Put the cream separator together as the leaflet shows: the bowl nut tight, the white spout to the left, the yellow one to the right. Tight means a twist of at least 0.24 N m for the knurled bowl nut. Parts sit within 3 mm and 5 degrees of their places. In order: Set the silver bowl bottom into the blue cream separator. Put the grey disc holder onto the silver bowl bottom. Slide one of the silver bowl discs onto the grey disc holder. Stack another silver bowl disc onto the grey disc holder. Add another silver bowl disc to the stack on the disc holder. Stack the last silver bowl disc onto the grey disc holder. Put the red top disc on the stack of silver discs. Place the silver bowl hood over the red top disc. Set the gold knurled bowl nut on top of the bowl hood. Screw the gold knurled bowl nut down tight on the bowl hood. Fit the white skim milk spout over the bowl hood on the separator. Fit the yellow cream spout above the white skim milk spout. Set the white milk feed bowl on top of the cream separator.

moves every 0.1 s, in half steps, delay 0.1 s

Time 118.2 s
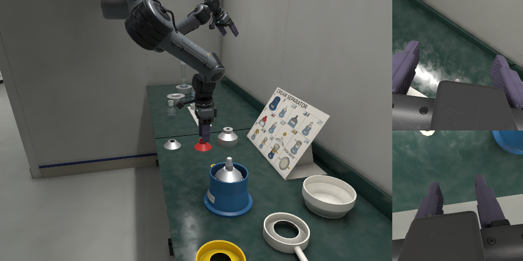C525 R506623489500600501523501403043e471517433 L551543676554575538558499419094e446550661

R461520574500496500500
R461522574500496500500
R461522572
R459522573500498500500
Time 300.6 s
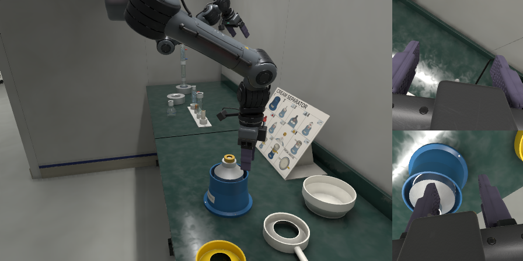C525 R539614422500600502467502406052e477507404 L564543650554575538558499419094e458550639

B515442500
B514447500
B512454499
B509463499
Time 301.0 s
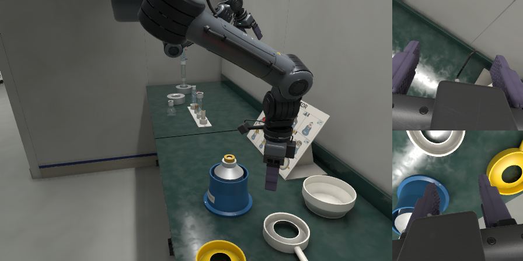C525 R552614396500600502466501406052e491507376 L577543625554575538558499419094e473550610

B507473500
B504485500
hold
hold
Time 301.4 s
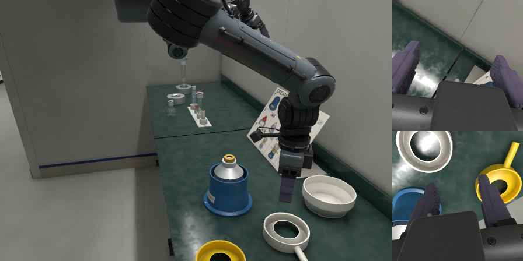C525 R555614388500600502466502406052e495507368 L580543617554575538558499419094e476550603

hold
hold
hold
hold
